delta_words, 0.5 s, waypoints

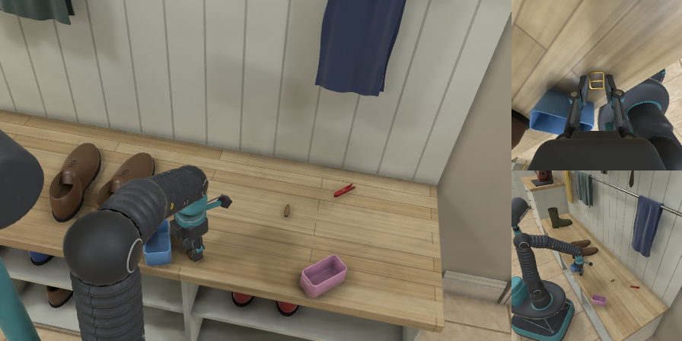R -97 1055 772, 0 100 0, 62 0 -79, 27. Camera 1072, 4 71 70, 100 -5 0

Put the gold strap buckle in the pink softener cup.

R right 11 up 45 near 3 ccw 6 close 9
